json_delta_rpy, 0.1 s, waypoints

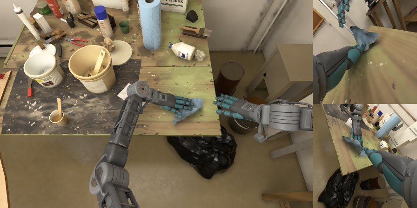R 477 -52 892, 2 -10 -100, 78 63 -5, 29, tips 55 104 75, 27 144 97, 4 153 102, -17 145 97. L 587 199 763, 10 -18 -98, 6 98 -17, 34, tips 56 -104 74, 27 -148 91, 4 -159 95, -18 -147 95. Base. Camera 193 232 1587, 46 4 -89, 1 -100 -4

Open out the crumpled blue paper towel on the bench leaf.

{"right": {"position": {"x": 0.0, "y": 45.8, "z": -3.0}, "rotation": {"roll": 0.0, "pitch": 0.0, "yaw": -8.5}, "thumb": {"thumb_x": 0.1, "thumb_y": -0.1, "thumb_z": -0.9}, "index": {"index_x": 0.2, "index_y": -0.5, "index_z": 0.4}, "ring": {"ring_x": 0.0, "ring_y": 0.2, "ring_z": -0.1}}, "left": {"position": {"x": -3.9, "y": 8.4, "z": -16.7}, "rotation": {"roll": 5.0, "pitch": 0.5, "yaw": 0.5}, "grip": 0.20, "thumb": {"thumb_x": -0.4, "thumb_y": -0.2, "thumb_z": 0.2}, "index": {"index_x": 0.0, "index_y": 13.0, "index_z": 14.0}, "middle": {"middle_x": 1.0, "middle_y": 18.0, "middle_z": 19.0}, "ring": {"ring_x": 0.0, "ring_y": -3.0, "ring_z": -7.0}}, "base": {"forward": 0.3, "left": -0.1, "turn_left": 0.0}}
